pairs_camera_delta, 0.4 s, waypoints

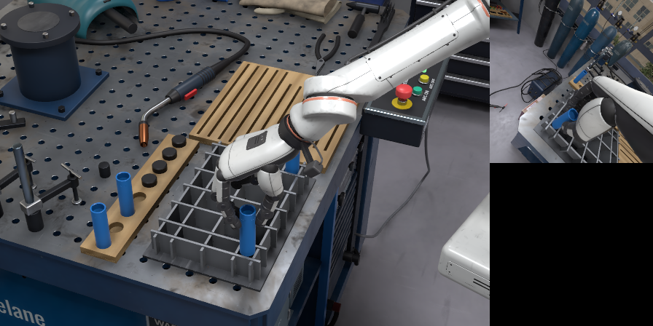R 6 98 1433, 1 77 64, -99 -9 12, 19, tips 21 45 177, 34 87 179, 9 84 177, -15 61 80, -31 59 72. Base. Camera 1129, 0 -77 -63

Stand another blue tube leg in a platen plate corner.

position x=+0 y=+18 z=+15 rotation rx=+0.0 ry=+0.0 rz=+0.0 grip=-15 thumb thumb_x=+5 thumb_y=+23 thumb_z=-7 index index_x=-3 index_y=-17 index_z=-6 middle middle_x=+0 middle_y=-7 middle_z=-3 ring ring_x=+0 ring_y=+0 ring_z=+0 little little_x=+1 little_y=-1 little_z=+1 | base forward=+0 left=+0 turn_left=+0.0
